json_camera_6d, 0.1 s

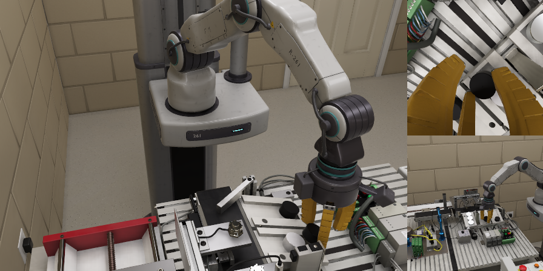R 225 178 744, 2 84 55, -31 52 -79, 43. Camera 652, 0 -82 -57
{"arm": {"position": [0.225, 0.178, 0.744], "rotation": [0.951, 0.150, -0.271, -0.309, 0.525, -0.793], "gripper": 0.043}}

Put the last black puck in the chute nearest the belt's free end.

{"arm": {"position": [0.225, 0.166, 0.745], "rotation": [0.951, 0.152, -0.271, -0.309, 0.524, -0.793], "gripper": 0.037}}
